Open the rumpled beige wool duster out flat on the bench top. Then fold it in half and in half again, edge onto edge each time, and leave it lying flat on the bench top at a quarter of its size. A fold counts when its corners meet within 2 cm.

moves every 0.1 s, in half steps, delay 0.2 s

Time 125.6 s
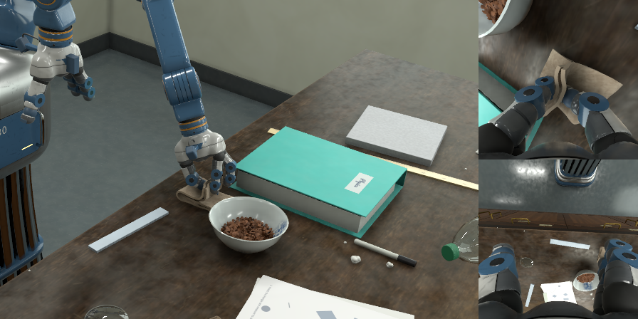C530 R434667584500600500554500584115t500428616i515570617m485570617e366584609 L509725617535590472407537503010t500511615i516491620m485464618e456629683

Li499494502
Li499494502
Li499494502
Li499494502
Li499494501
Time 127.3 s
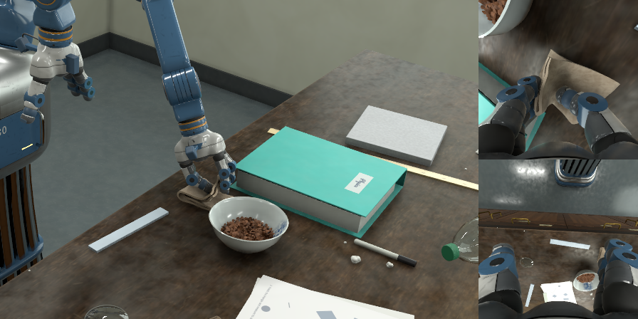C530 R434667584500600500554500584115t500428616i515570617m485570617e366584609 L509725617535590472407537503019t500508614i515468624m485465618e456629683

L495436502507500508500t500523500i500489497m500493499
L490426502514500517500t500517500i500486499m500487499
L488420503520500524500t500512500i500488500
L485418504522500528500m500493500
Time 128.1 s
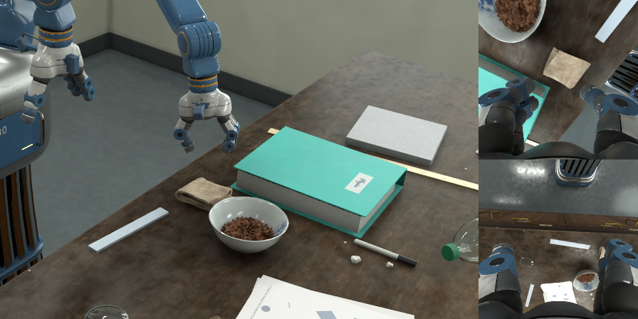C530 R434667584500600500554500584115t500428616i515570617m485570617e366584609 L505696617511599491401512508059t500542616i515461618m485460617e454625682

hold
hold
hold
hold
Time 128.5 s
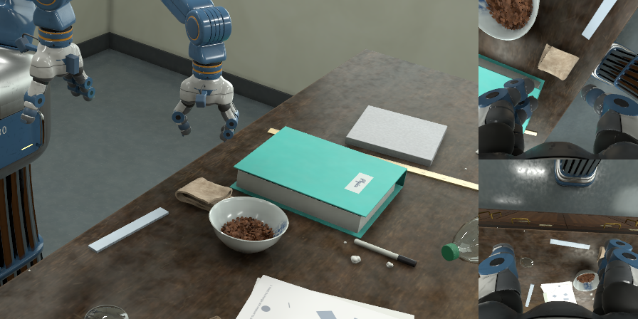C530 R434667584500600500554500584115t500428616i515570617m485570617e366584609 L504692618506600495401506508060t500542616i515460618m485460617e454626681

hold
hold
hold
hold
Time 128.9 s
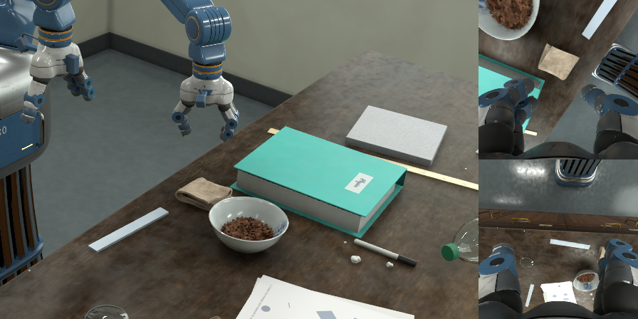C530 R434667584500600500554500584115t500428616i515570617m485570617e366584609 L504692617506600495401506508060t500542616i515459618m485460617e454626681

hold
hold
hold
hold
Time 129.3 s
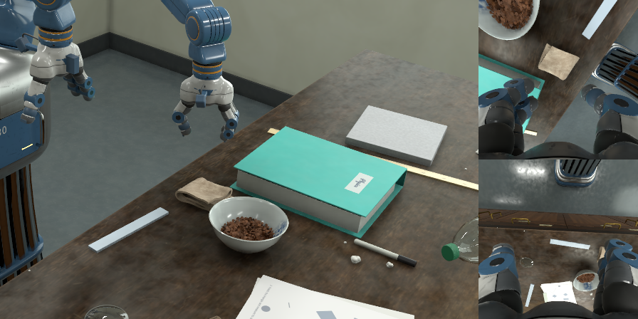C530 R434667584500600500554500584115t500428616i515570617m485570617e366584609 L504692618506600495401506508060t500542616i515459618m485460617e454626681

done
